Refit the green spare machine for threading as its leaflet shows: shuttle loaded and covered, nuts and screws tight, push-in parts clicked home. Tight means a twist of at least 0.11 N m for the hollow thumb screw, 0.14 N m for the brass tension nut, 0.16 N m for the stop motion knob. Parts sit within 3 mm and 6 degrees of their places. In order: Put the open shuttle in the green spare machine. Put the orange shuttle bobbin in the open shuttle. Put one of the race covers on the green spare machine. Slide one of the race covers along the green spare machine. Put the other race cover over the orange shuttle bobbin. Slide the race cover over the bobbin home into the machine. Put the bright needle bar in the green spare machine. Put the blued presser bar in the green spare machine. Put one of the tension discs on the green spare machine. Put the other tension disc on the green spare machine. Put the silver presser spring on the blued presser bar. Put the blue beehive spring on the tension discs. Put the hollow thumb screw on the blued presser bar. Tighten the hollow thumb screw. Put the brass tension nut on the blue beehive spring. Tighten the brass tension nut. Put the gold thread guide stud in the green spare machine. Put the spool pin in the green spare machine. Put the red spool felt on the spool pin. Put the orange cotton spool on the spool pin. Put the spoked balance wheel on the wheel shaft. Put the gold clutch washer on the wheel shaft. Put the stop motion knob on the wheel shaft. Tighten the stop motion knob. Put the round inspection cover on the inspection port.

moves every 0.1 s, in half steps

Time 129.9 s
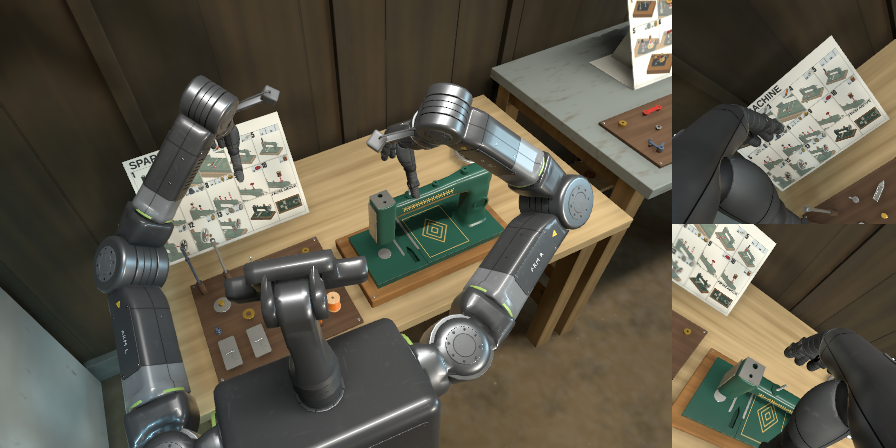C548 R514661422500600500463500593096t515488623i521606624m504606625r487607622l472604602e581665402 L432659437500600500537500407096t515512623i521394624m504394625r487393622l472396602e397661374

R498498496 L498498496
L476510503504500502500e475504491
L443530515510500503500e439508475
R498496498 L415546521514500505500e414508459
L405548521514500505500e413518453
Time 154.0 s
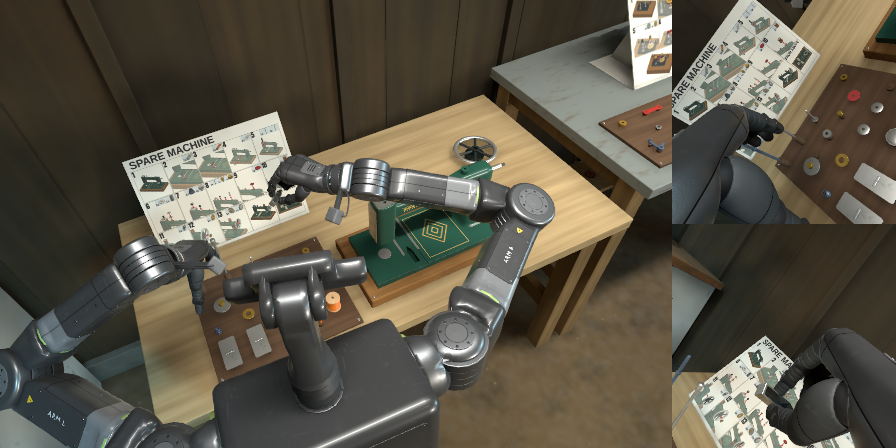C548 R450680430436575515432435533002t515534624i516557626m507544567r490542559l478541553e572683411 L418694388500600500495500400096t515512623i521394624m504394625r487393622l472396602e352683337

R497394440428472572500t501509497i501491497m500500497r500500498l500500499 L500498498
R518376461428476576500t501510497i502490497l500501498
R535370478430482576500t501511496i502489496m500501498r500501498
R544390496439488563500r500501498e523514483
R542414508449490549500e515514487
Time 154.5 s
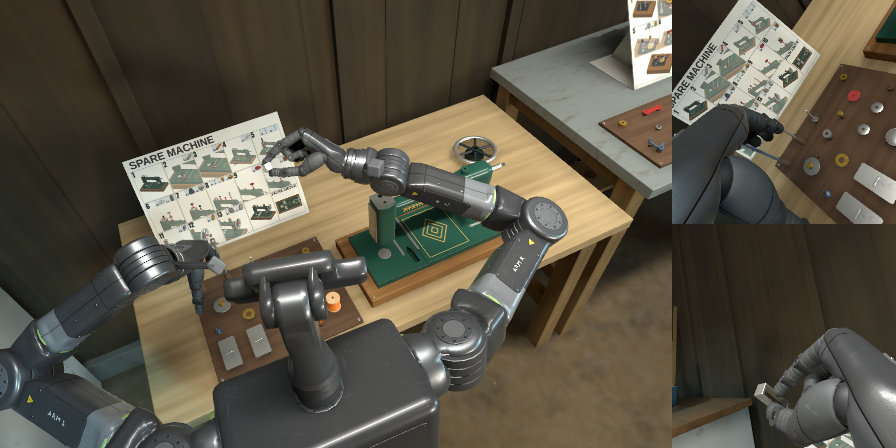C548 R456649422406520472466433566002t515534624i516557626m507545563r490543556l478542551e578689407 L418694388500600500495500400096t515512623i521394624m504394625r487393622l472396602e352683337

R543426514452492543500t501511497m500500499e500542496
R553424523448494545500e480580501
R568420536441494551500t501510497i501490497e460610504
R587416557435496560500t502511497i502489497e434626504
R602422570432498566500
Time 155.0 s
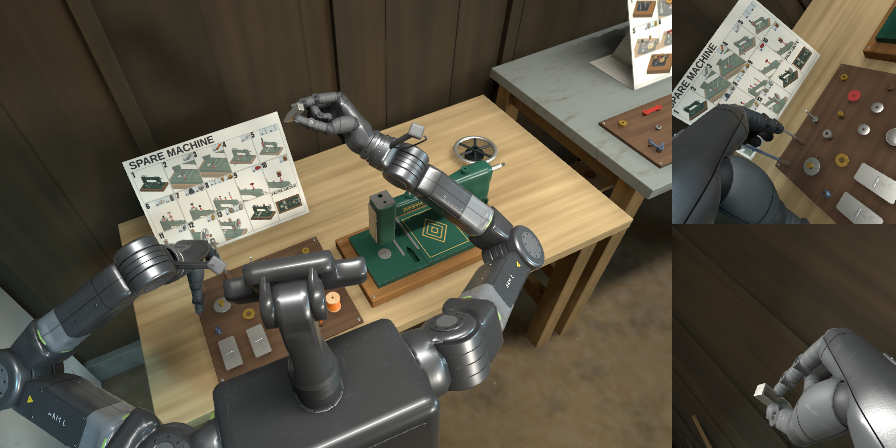C548 R473627433412463471486462592002t515534624i516557626m507545563r490543556l478542551e572709407 L418694388500600500495500400096t515512623i521394624m504394625r487393622l472396602e352683337

R600446577431496558500i502489496
R586474573429488548500
R572492564430482540500
R565502557432480540500
R561508553434482540500
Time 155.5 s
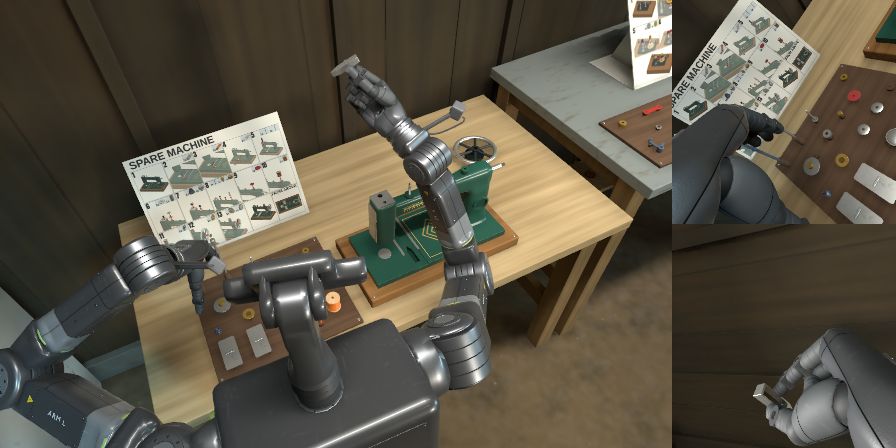C548 R496622452438422500479517596002t515534624i516557626m507545563r490543556l478542551e552727407 L418694388500600500495500400096t515512623i521394624m504394625r487393622l472396602e352683337

R559512551434482540500
R557514547436482542500e472504506
R558520543436482544500e480500505
R556526537438484543500e476500505
R552528533440484545500
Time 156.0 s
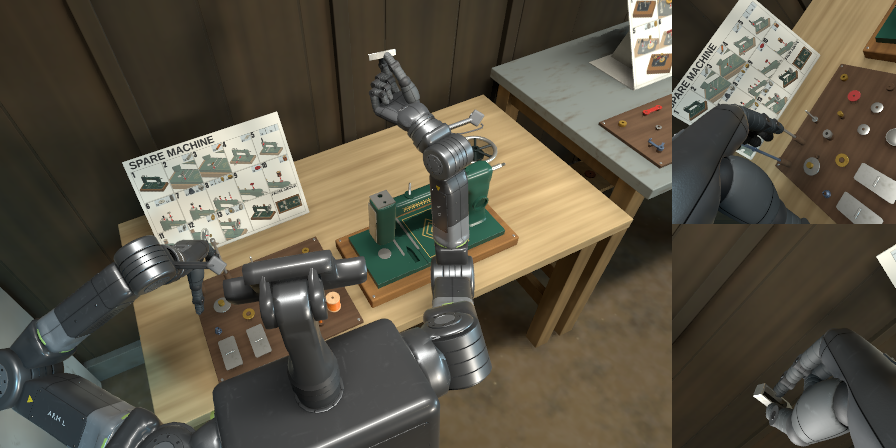C548 R510627465463415537455551573002t515534624i516557626m507545563r490543556l478542551e543729408 L418694388500600500495500400096t515512623i521394624m504394625r487393622l472396602e352683337

R548530527440484545500
R543532522441484547500
R541532516443486547500
R537532510443486547500
R530532504443486547500
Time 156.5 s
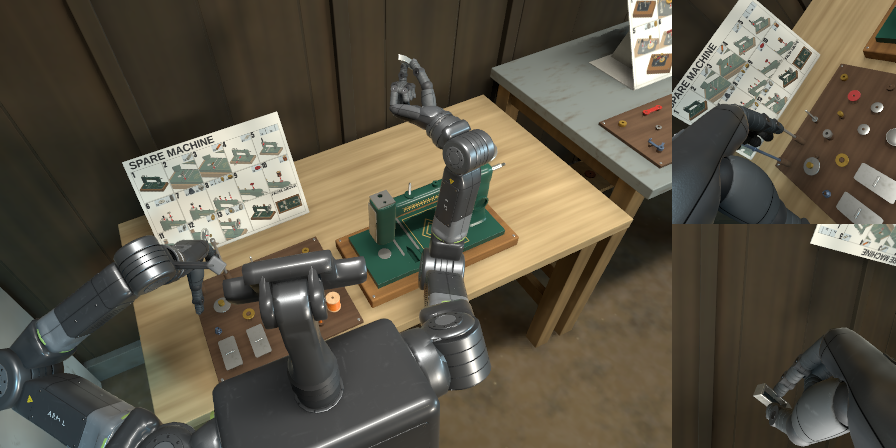C548 R523638472490438578421553532002t515534624i516557626m507545563r490543556l478542551e537726411 L418694388500600500495500400096t515512623i521394624m504394625r487393622l472396602e352683337

R526530497443486549500e475476517
R528542494438494545500e481476515
R536562492430502538500t501510497i501490497e515480509
R537576484424506532500t501511496i501489496e568488498
R533582472420508530500e603492486
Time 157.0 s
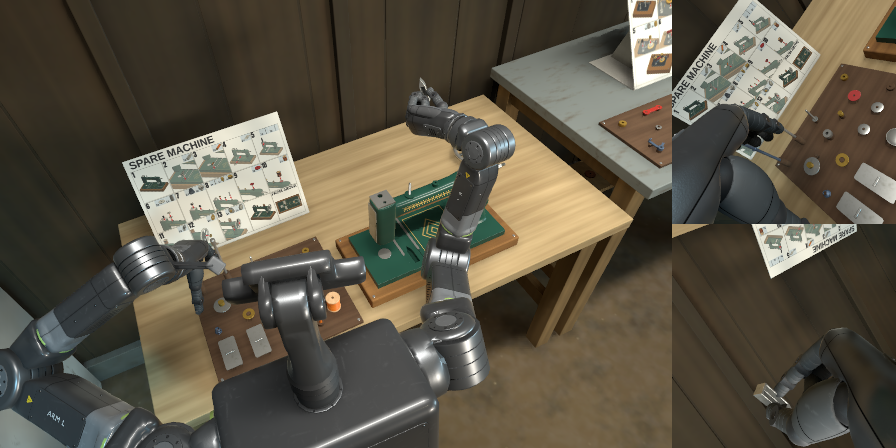C548 R532656471503492600405532505001t515535624i516557626m507545563r490543556l478542551e539722413 L417694388500600500495500400096t515512623i521394624m504394625r487393622l472396602e352683337

R524578457419506528500i502489496e613486480
R515570441421504526500e609478476
R506564424421502524500e605472472
R501558410421500520500e602468464
R498548396421496518500e600464456
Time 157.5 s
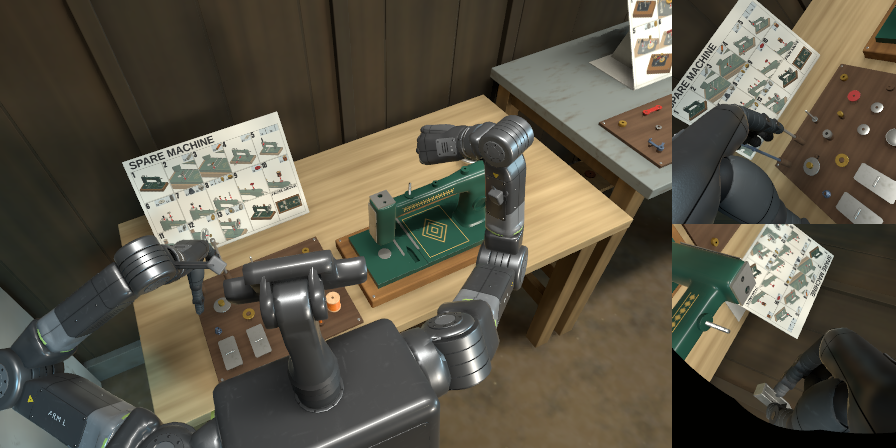C548 R535675455501553585401512494001t515535623i516557626m507545563r490543556l478542551e567716406 L418694388500600500495500400096t515512623i521394624m504394625r487393622l472396602e352683337

R496538388423494518500e597460449
R495522412443494513500e572468458
R495508454470496506500e535484478
hold
Rt501507498i501493497
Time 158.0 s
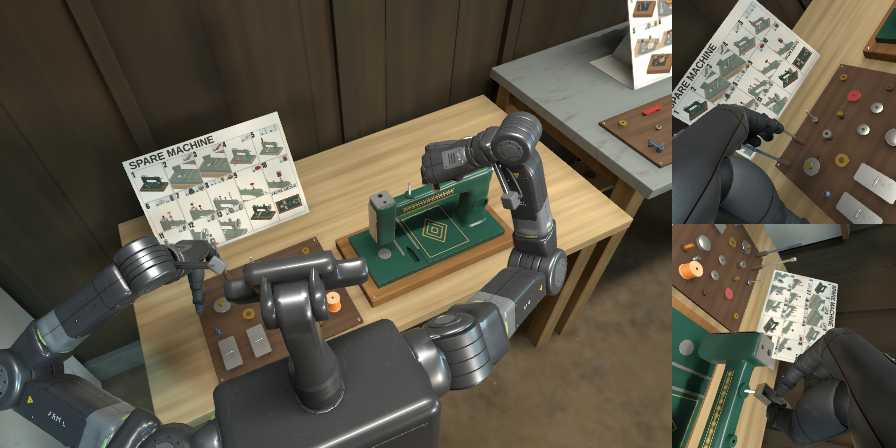C548 R534681437494582557401501488001t515535623i516557626m507545563r490543556l478542551e582710398 L418694388500600500495500400096t515512623i521394624m504394625r487393622l472396602e352683336

Rt501504499i500495498m500500501r500500501
Rm500499503r500499502l501499501
Ri501495499l501499502
Rt501505499m500499503r500499502
hold
